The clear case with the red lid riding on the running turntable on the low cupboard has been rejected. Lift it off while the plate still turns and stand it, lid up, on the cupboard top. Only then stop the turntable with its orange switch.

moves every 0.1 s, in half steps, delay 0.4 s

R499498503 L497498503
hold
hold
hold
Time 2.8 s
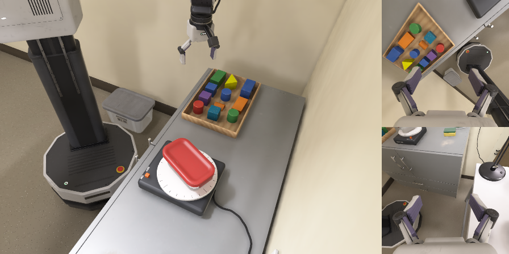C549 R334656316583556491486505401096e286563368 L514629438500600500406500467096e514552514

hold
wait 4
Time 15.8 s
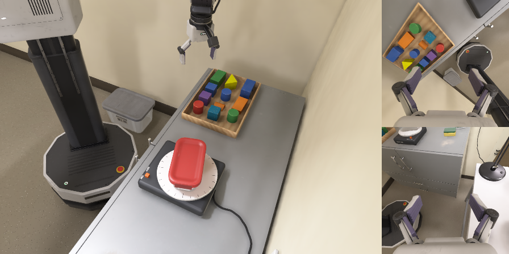C549 R334656316583556491486506401096e286563368 L514629438500600500406500467096e514551514

hold
hold
hold
hold
hold
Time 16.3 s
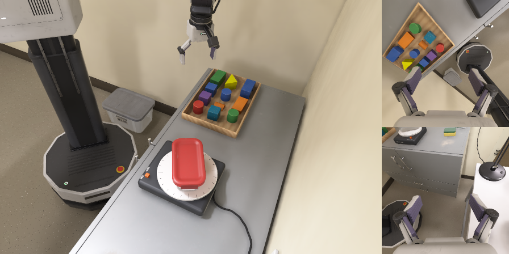C549 R334656316583556491486506401096e286563368 L514629438500600500406500467096e514551514

hold
hold
hold
hold
hold
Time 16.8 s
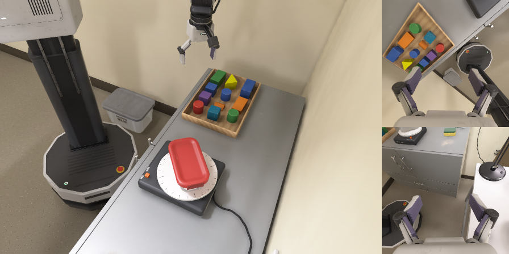C549 R334656316583556491486506401096e286563368 L514629438500600500406500467096e514551514

hold
hold
hold
hold
hold
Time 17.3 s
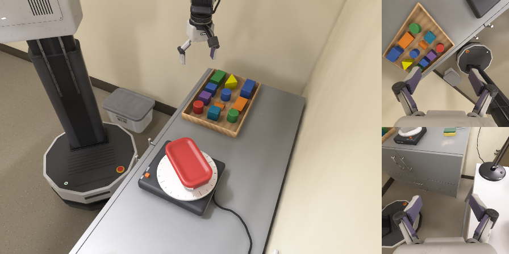C549 R334656316583556491486506401096e286563368 L514629438500600500406500467096e514551514

hold
hold
hold
hold
hold
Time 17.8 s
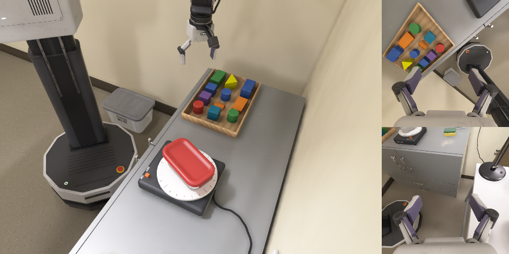C549 R334656316583556491486506401096e286563368 L514629438500600500406500467096e514551514

hold
hold
hold
hold
hold
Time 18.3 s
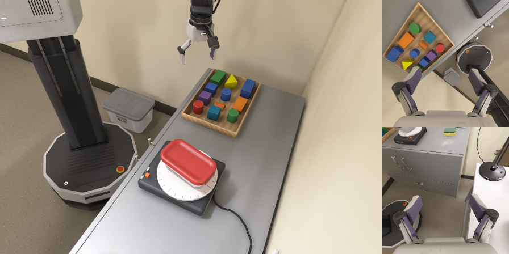C549 R334656316583556491486506401096e286563368 L514629438500600500406500467096e514551514

hold
hold
hold
hold
hold
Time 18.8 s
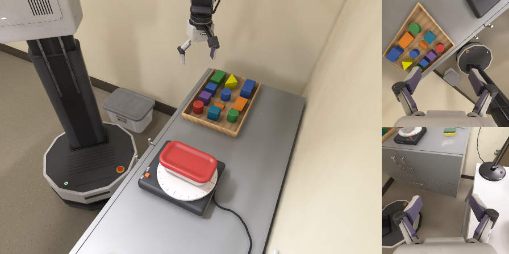C549 R334656316583556491486506401096e286563368 L514629438500600500406500467096e514551514

hold
hold
hold
hold
hold
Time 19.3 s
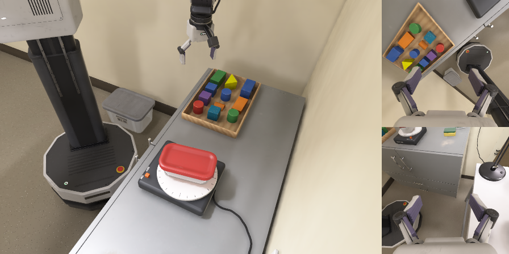C549 R334656316583556491486506401096e286563368 L514629438500600500406500467096e514551514

hold
hold
hold
hold
hold
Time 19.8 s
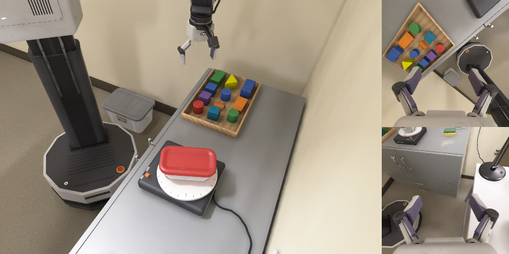C549 R334656316583556491486506401096e286563368 L514629438500600500406500467096e514551514

hold
hold
hold
hold
hold
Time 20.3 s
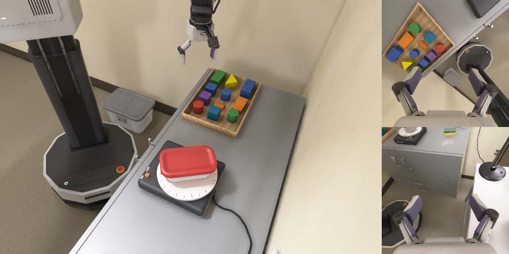C549 R334656316583556491486506401096e286563368 L514629438500600500406500467096e514551514

hold
hold
hold
hold
hold
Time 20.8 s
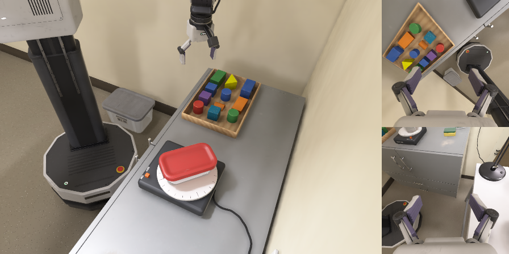C549 R334656316583556491486506401096e286563368 L514629438500600500406500467096e514551514

hold
hold
hold
hold
hold
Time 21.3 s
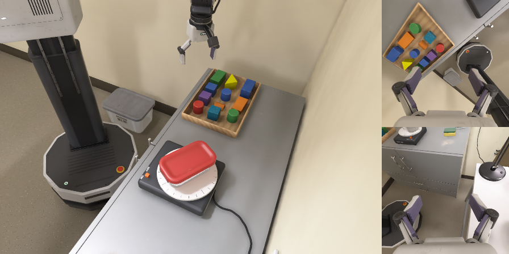C549 R334656316583556491486506401096e286563368 L514629438500600500406500467096e514551514

hold
hold
hold
hold
hold
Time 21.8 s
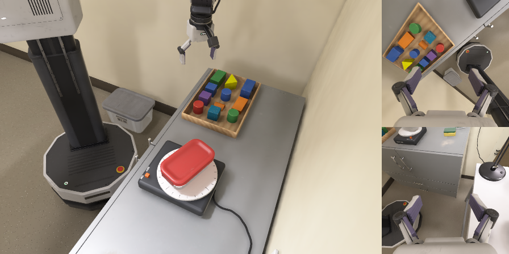C549 R334656316583556491486506401096e286563368 L514629438500600500406500467096e514551514

hold
hold
hold
hold
hold
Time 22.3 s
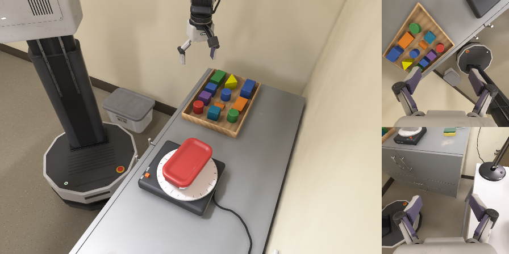C549 R334656316583556491486506401096e286563368 L514629438500600500406500467096e514551514

hold
hold
hold
hold
hold
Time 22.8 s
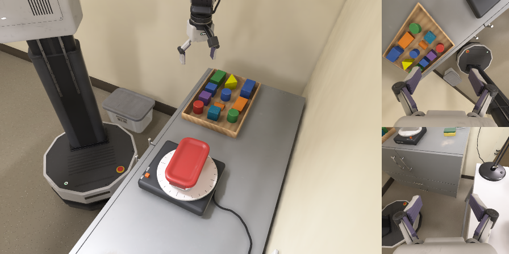C549 R334656316583556491486506401096e286563368 L514629438500600500406500467096e514551514

hold
hold
hold
hold
hold
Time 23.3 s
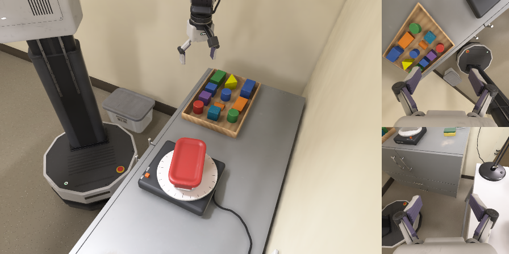C549 R334656316583556491486506401096e286563368 L514629438500600500406500467096e514551514

hold
hold
hold
hold
hold
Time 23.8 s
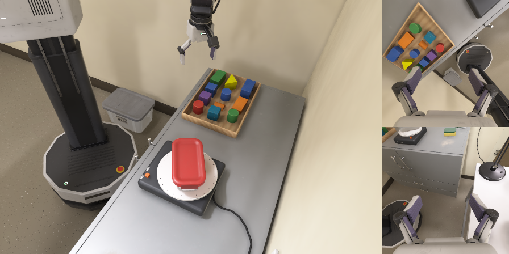C549 R334656316583556491486506401096e286563368 L514629438500600500406500467096e514551514

hold
hold
hold
hold
hold
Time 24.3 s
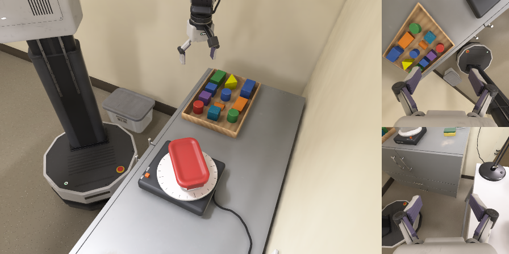C549 R334656316583556491486506401096e286563368 L514629438500600500406500467096e514551514

hold
hold
hold
hold
hold
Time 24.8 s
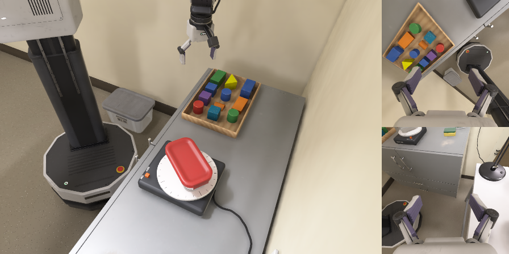C549 R334656316583556491486506401096e286563368 L514629438500600500406500467096e514551514

hold
hold
hold
hold
hold
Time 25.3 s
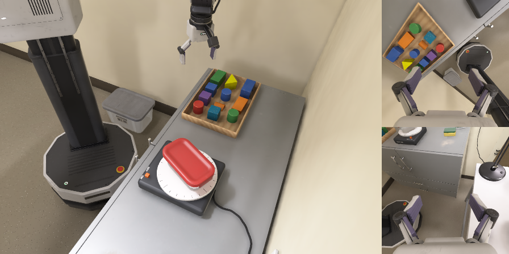C549 R334656316583556491486506401096e286563368 L514629438500600500406500467096e514551514

hold
hold
hold
hold
hold
